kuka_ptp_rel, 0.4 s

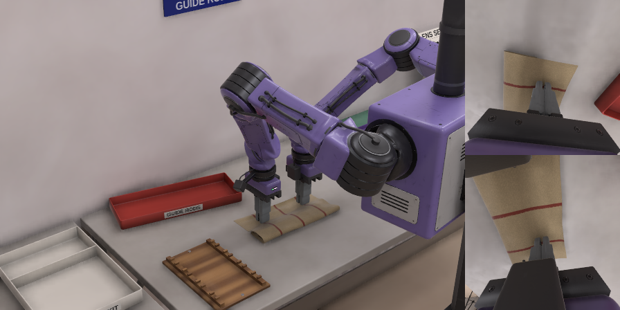R joints 97 18 55 94 -67 -67 9, 465 -54 824, 0 0 -100, 99 -14 0, 4. L joints 111 9 34 94 -49 -47 -25, 483 88 824, 0 0 -100, 99 -14 0, 4. Torso joints 782. Base. Camera -582 1209 1815, 64 -61 -46, -70 -72 -2

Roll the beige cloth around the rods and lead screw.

R: PTP_REL {A1 -0.12, A2 -0.17, A3 -0.41, A4 0.37, A5 -0.59, A6 0.62, A7 0.45}
R: GRIP(14.3)
L: PTP_REL {A1 -0.38, A2 0.29, A3 0.21, A4 0.50, A5 -1.29, A6 0.15, A7 1.00}
L: GRIP(7.1)
SET_torso({t1 -1.5})
